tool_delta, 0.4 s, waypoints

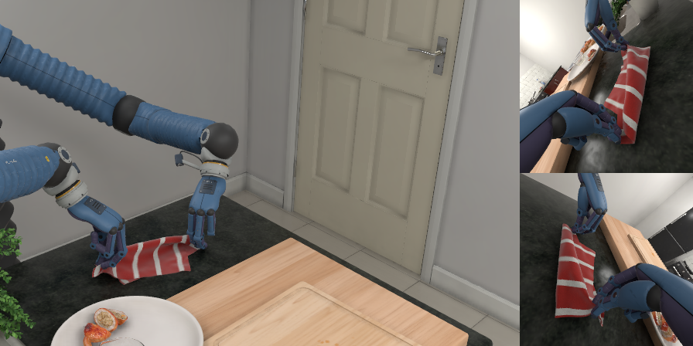R -296 810 1221, -3 100 1, 98 3 -19, 0, tips 15 32 144, 24 46 143, 6 45 142, -9 34 61. L -107 846 1357, -1 100 -7, 19 7 98, 0, tips 15 -34 144, 23 -41 142, 7 -41 142, -9 -35 58. Camera 1777, 1 44 90, 100 -3 0

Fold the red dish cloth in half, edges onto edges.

R498499501500500500501t501507500i499497499m500497498r500500500 L500500499500500500500t501496500i500498499m499497499r500501502
